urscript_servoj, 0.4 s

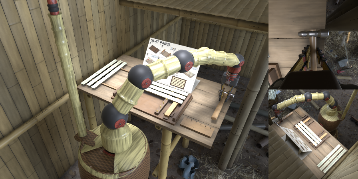R joints 30 38 36 36 1 71 -31, 695 -382 811, -1 2 -100, 1 -100 -2, 22. Torso joints 69. Base. Camera -522 -485 1713, 66 44 -61, 54 -84 -2
servoj([0.5269, 0.6584, 0.6359, 0.6285, 0.0128, 1.2315, -0.5429])
rq_move(212)
set_torso([0.069])
set_base([0.000, 0.000, 0.0000])

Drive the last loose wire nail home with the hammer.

servoj([0.5237, 0.6625, 0.6453, 0.6323, 0.0058, 1.2059, -0.5376])
rq_move(255)
set_base([0.000, 0.000, 0.0001])
